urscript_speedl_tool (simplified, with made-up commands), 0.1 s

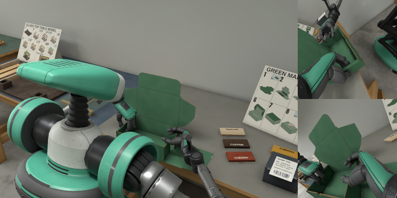R 65 747 1041, -79 24 57, 55 -15 82, 33, tips 15 23 124, 24 71 126, 6 71 125, -10 40 66, -21 39 60. L -128 772 1127, -15 99 8, -86 -17 48, 4, tips 16 -41 122, 25 -60 125, 5 -60 124, -10 -43 56, -22 -42 51. Base. Camera 1629, -1 48 88, 100 2 0

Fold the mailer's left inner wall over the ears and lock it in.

right: speedl(in_tool([0.000, 0.000, 0.000, 0.00, 0.00, 0.00]), a=5)
right: rq_move(156)
right: set_thumb([0.000, 0.000, 0.000])
right: set_index([0.000, 0.000, 0.000])
right: set_middle([0.000, 0.000, 0.000])
right: set_ring([0.000, 0.000, 0.000])
right: set_little([0.000, 0.000, 0.000])
left: speedl(in_tool([-0.002, 0.006, 0.021, 0.31, -0.03, -0.01]), a=5)
left: rq_move(255)
left: set_thumb([-0.010, 0.060, 0.050])
left: set_index([0.010, -0.040, 0.020])
left: set_middle([0.000, -0.030, 0.020])
left: set_ring([0.001, 0.001, -0.009])
left: set_little([0.000, 0.000, 0.000])
set_base([0.000, 0.000, 0.00])
